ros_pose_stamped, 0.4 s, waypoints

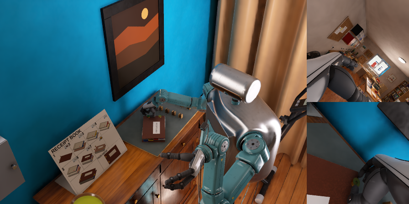R 343 -552 48, 0 0 -100, 78 -63 0, 14, tips 17 27 107, 17 67 108, 6 43 74. L 465 408 611, 99 -11 0, -11 -99 0, 96, tips 15 12 123, 21 -106 124, 4 -106 125. Base. Camera 621 1024 1339, -16 -79 -59, -97 22 -3
right_pose: {position: {x: 0.3426, y: -0.5524, z: 0.0477}, orientation: {x: 0.903, y: 0.430, z: -0.001, w: 0.001}}
right_gripper: {position: 0.0139}
right_thumb: {thumb_x: 0.0168, thumb_y: 0.0265, thumb_z: 0.1070}
right_index: {index_x: 0.0171, index_y: 0.0674, index_z: 0.1080}
right_middle: {middle_x: 0.0063, middle_y: 0.0435, middle_z: 0.0738}
left_pose: {position: {x: 0.4646, y: 0.4075, z: 0.6112}, orientation: {x: 0.706, y: -0.040, z: 0.706, w: 0.041}}
left_gripper: {position: 0.0960}
left_thumb: {thumb_x: 0.0151, thumb_y: 0.0119, thumb_z: 0.1231}
left_index: {index_x: 0.0212, index_y: -0.1056, index_z: 0.1242}
left_middle: {middle_x: 0.0041, middle_y: -0.1062, middle_z: 0.1253}
base: {forward: 0.0000, left: 0.0000, turn_left: 0.000}

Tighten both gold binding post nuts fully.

right_pose: {position: {x: 0.3425, y: -0.5525, z: 0.0425}, orientation: {x: 0.906, y: 0.424, z: 0.001, w: 0.002}}
right_gripper: {position: 0.0103}
right_thumb: {thumb_x: 0.0178, thumb_y: 0.0305, thumb_z: 0.1069}
right_index: {index_x: 0.0181, index_y: 0.0624, index_z: 0.1080}
right_middle: {middle_x: 0.0063, middle_y: 0.0435, middle_z: 0.0740}
left_pose: {position: {x: 0.4649, y: 0.4080, z: 0.6113}, orientation: {x: 0.706, y: -0.040, z: 0.706, w: 0.041}}
